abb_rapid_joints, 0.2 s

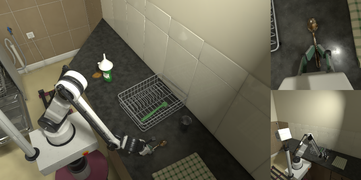R joints 141 32 154 27 69 125, -372 -464 15, -1 -55 -83, -100 2 0, 9. Torso joints 299. Camera -821 -82 1255, 57 -34 -75, -51 -86 -1
MoveAbsJ [140.8,31.8,154.0,26.9,69.2,125.5], vmax, fine, tool0;
g_MoveTo 9.5;
Set_torso [298.5];

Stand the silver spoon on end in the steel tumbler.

MoveAbsJ [140.3,30.4,153.1,25.8,67.9,123.6], vmax, fine, tool0;
g_MoveTo 0.0;
